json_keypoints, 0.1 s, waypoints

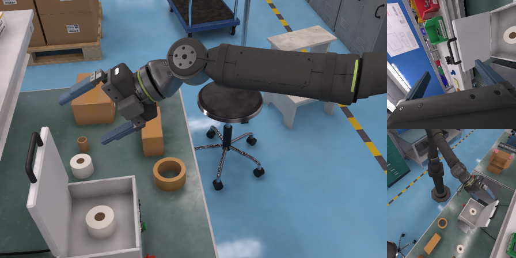R 687 304 1245, 63 62 -47, -33 -33 -88, 110. Camera 204 631 1722, 43 -60 -68, -81 -59 0
{"arm": {"points": [611.7, 229.6, 1301.4, 708.3, 326.0, 1302.6, 665.2, 283.0, 1187.8]}}

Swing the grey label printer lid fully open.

{"done": true}
